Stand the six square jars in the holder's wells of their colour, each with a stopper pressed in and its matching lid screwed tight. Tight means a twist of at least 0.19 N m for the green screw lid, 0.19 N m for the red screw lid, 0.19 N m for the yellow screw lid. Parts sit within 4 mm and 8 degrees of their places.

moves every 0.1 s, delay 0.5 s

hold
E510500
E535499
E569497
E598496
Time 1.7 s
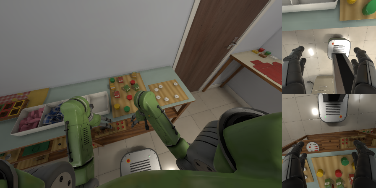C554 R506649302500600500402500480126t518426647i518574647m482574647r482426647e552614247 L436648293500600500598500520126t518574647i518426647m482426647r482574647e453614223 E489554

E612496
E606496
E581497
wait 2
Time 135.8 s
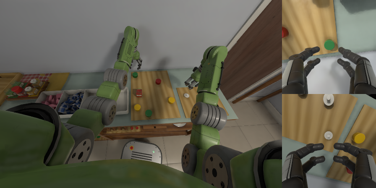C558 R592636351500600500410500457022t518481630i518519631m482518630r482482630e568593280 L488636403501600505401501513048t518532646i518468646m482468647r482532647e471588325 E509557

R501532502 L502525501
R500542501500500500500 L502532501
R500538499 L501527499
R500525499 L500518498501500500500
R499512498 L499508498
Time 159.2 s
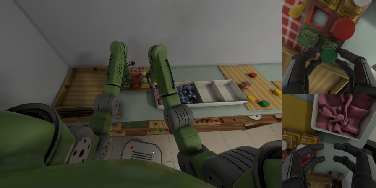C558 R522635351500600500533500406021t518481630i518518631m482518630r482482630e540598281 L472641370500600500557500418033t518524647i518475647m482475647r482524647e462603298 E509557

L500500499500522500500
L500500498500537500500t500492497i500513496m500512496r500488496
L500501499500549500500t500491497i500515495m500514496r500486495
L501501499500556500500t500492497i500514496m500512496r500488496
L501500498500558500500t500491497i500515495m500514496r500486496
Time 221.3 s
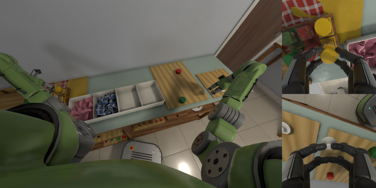C558 R636648351487598518418500443008t518488630i518512630m482506627r482494628e594602282 L350631332500600500600500500030t519523646i518477646m482477646r482523646e407596287 E509557

L500513499i502512496m502511497r502489497e502507499
L500510499i502512496m502511497r502489497
L501506499500509500500i502512496m502511497r502489497
L501502499500525500500i502512496m502511497r502489497
Re500501501 L501501499500540500500t499491497i502513496m502512496r502488496e503491498
L501501499501550500500t499490497i502515495m502514496r502486495
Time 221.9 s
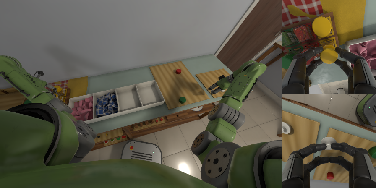C558 R636648351487598518418500443008t518488630i518512630m482506627r482494628e594602282 L350637332500600500600500500030t519523646i518477646m482477646r482523646e407600287 E509557

L501501499501556500500t499489497i502517495m502516495r502484495
L501501499500558500500t499488496i502517494m502517495r502483495
L501501499500558500500i502517494m502517495r502483495
L501501498500558500500i502517494m502517495r502483495
L501501498500558500500i502517494m502517494r502483494
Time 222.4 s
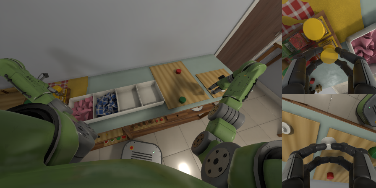C558 R636648351487598518418500443008t518488630i518512630m482506627r482494628e594603283 L350640332500600500591500458030t519523646i518477646m482477646r482523646e408599286 E509557

L501501499500558500500i502518494m502517494r502484494
L500501498500558500500i502518494m502517494r502484494
L500501498500558500500i502517494m502517494r502484494
L500501498500558500500i502517494m502517495r502484495e500499501
L500501498500558500500i502517494m502517495r502484495e500504501
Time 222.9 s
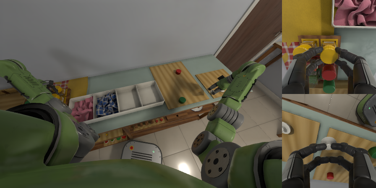C558 R636649351487598518418500443008t518488630i518512630m482506627r482494628e594603283 L350640332500600500505500400029t518523646i518477646m482477646r482522646e410594285 E509557

L500501499500557500500i502517494m502517495r502484495e500503501
L499501499500558500500i502517494m502517495r502484495e500500501
L499501498500558501500i502517494m502517494r502484494e501501501
L499501498500557501500i502517494m502517494r502484494e500501501
L500501499500558500500i502517494m502517494r502484494e499501501
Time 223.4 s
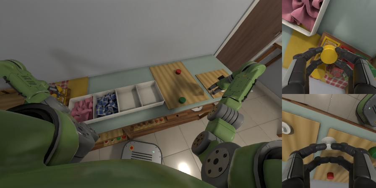C558 R636648351487598518418500443008t518488630i518512630m482506627r482494628e594603283 L350639332500600500413500450029t518523646i518477646m482477646r482522646e410591285 E509557

L499501499500558500500i502517494m502517495r502484495e500501502
L499501499500558500500i502517494m502517495r502484495e500501501
L499501499500558500500i503517494m503517495r503484495e499500501
L499501500500558500500i503517494m503517495r503484495e500501501
Re500497501 L499501500500558500500i503517494m503517495r503484495e500504501
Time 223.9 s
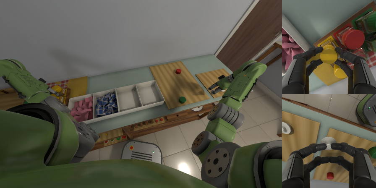C558 R636648351487598518418500443008t518488630i518512630m482506627r482494628e594603283 L350639332500600500415500553029t518523646i518477646m482477645r482522646e410591285 E509557

L500501500500554500500i503517494m503517494r503484495
L499501500501546500500i503517494m503517494r503484495e500498500
L499500500501532500500t500494499i501509498m501509498r501492498e501502501
L499500499500515500500t500499500i500500501m500500501r500499500
L500499499500495500500t500501500i500499500m500499500r500501500
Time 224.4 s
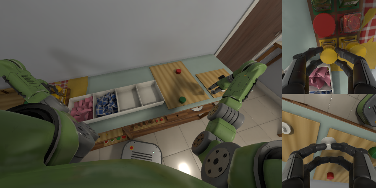C558 R636648351487598518418500443008t518488630i518512630m482506627r482494628e594602283 L350639332500600500509500600029t518522646i518477646m482477646r482522646e409591285 E509557

L500498500500475500500t500501500i500499500m500498500r500501500
L499497499500459500500t500502499i500498499m500498499r500502499
L500497499500448500500t500503500i500497500m500498500r500503500
L500498499500442500500t500506500i500494500m500495500r500506500
L501498499500441500500i500494501m500495501r500506501
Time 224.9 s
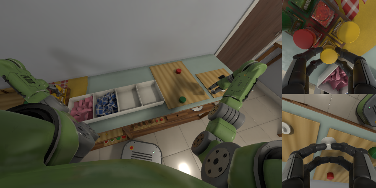C558 R636647351487598518418500443008t518488630i518512630m482506627r482494628e594602283 L350639332500600500562500578031t519524646i518476647m482476646r482523646e409591285 E509557

L501498499500441500500i500496500m500495500
L500499499500441500500m500499500r500502500e499506502
L500499498500441500500e500501501
L500499498500441500500e501499501
L501499499500441500500
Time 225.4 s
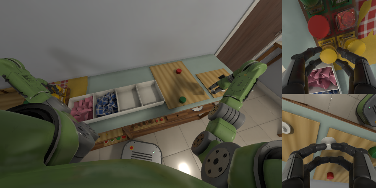C558 R636647351487598518418500443008t518488630i518512630m482506627r482494628e594602283 L350638332500600500480500598041t519529646i518471646m482471646r482528646e409596286 E509557

L501499499500441500500e498502502
L500499499500441500500e499499501
L500499499500441499500e499498501
L500500499500441500500e499499501
L501499498500441500500e500499500
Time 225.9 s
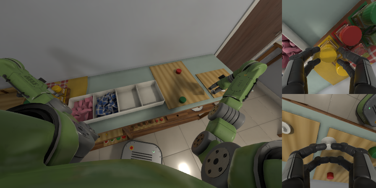C558 R636647351487598518418500443008t518488630i518512630m482506627r482494628e594602282 L350638332500600500403500525046t519531646i518469646m482469646r482531646e408598286 E509557

L501499498500441500500e500499500
L500499499500441500500e499499500
L500499499500441500500e499501501
L500499499500441500500e500502501
L501499499500441500500e500501501
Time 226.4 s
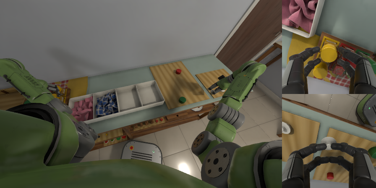C558 R636648351487598518418500443008t518488630i518512630m482506627r482494628e594602282 L350639332500600500435500424046t519531646i518469646m482469646r482531646e408598286 E509557

L501499499500441500500e500499500
L500500499500441500500e500500500
L500501499500441500500e501502500
L501502499500447500500t500496500i500505500m500505500r500495500
L501501499500459501500t500490500i500511500m500510500r500490500
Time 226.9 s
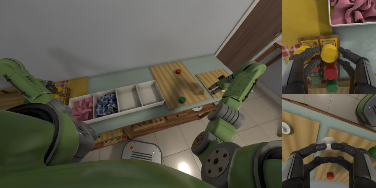C558 R636648351487598518418500443008t518488630i518512630m482506627r482494628e594602282 L350638332500600500539500408046t519531646i518469646m482469646r482531646e408598286 E509557

L500501499500475501500t500489500i500511500m500511500r500489500
L500500499501489500500t500489500i500511500m500511500r500489500
Lt500499499i500503499m500504499r500496499
Lt500494497i500511496m500512496r500489496
Lt500489495i500518492m500519492r500482492
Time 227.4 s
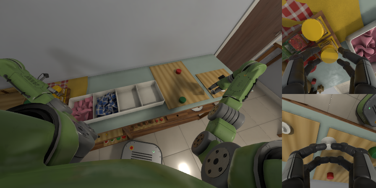C558 R636647351487598518418500443008t518488630i518512630m482506627r482494628e594602282 L350639332500600500599499488042t519529646i518471646m482471646r482529646e408600287 E509557

Li500518493r500481493
L501499499500503500500m500517494
L501500499500515500500i500516494
L500501499500529500500t499489496
L500501498500543500500
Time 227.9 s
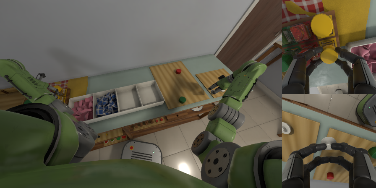C558 R636648351487598518418500443008t518488630i518512630m482506627r482494628e594602283 L350639332500600500600500504030t519523646i518477646m482476647r482524646e407601287 E509557

L500501498500553500500
Re500501501 L500501499500558500500e504488498
L500501499500559500500
L500501499500558500500
L500501499501558500500
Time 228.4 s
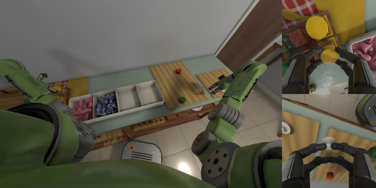C558 R636648351487598518418500443008t518488630i518512630m482506627r482494628e594602283 L350640332500600500596500473029t519523646i518477646m482477646r482524646e408599286 E509557

L500501499501558500500
L499500499500559500500
L499500499500559500500e499496501
L500501499500558500500
L500501499500558500500e500500501
